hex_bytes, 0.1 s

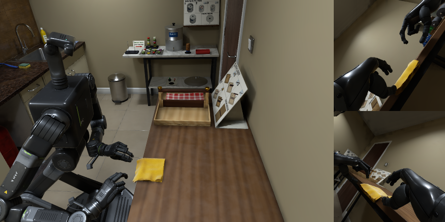R -229 785 669, 53 47 71, 34 -88 33, 42, tips 15 18 124, 24 75 125, 7 76 125, -10 40 66, -21 39 59. L -221 804 833, 90 42 -14, -33 84 43, 40, tips 15 -19 124, 24 -74 125, 7 -74 125, -10 -40 66, -22 -39 59. Base. Camera 833, -2 54 84, 100 4 0

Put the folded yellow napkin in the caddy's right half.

80E7B28617DA7C280588D8008008007FF7F280480080080080080080080080080080183C8348587CC7388D5800800800800800800800800800800800800800800800800800800
